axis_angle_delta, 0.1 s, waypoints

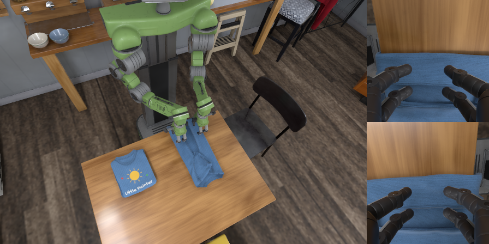R 377 -62 69, -1 0 -100, -100 4 1, 45, tips 19 -30 146, 18 31 146, -18 31 147, -18 -30 147. L 378 80 71, 0 0 -100, 100 -4 0, 46, tips 18 30 147, 18 -31 147, -18 -31 147, -18 30 146. Base. Camera 863 -344 1205, -43 27 -86, 44 90 6

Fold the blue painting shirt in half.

right position: 5.4 -0.1 0.9; rotation: -0.24 -0.01 -0.97 1.0; gripper: 4.5; thumb: 0.0 0.0 0.0; index: 0.0 0.0 0.0; middle: 0.0 0.0 0.0; ring: 0.0 0.0 0.0
left position: 5.3 -0.3 1.0; rotation: 0.85 -0.49 0.16 0.1; gripper: 4.6; thumb: 0.0 -0.1 0.0; index: 0.0 0.0 0.0; middle: 0.0 0.0 0.0; ring: 0.0 -0.1 0.0
base: -0.1 0.0 0.0
